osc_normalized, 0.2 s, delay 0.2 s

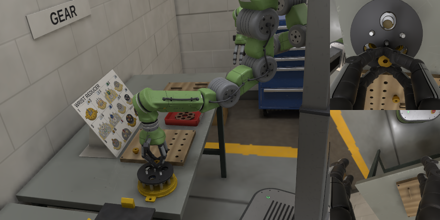R 377 -371 144, 0 0 -100, 0 100 0, 126, tips 18 -74 147, 18 74 147, -18 74 147, -18 -74 147. L 331 584 63, 0 0 -100, 93 36 0, 0, tips 20 1 143, 18 -6 146, -18 -1 144, -18 6 146. Base. Camera -329 1333 761, 55 -71 -44, -82 -56 -14

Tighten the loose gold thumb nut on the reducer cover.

[-0.002, -0.001, 0.000, 0.000, 0.000, 0.000, -1.00, 0.000, 0.000, 0.000, 0.000, 0.000, 0.000, 0.000, 0.000, 0.000, 0.000, 0.000, 0.000, -0.004, 0.000, 0.006, 0.001, 0.004, -0.681, 1.00, 0.000, 0.000, 0.000, 0.000, 0.010, -0.007, 0.000, 0.008, -0.002, 0.000, -0.015, -0.008, -0.001, 0.000, 0.002]
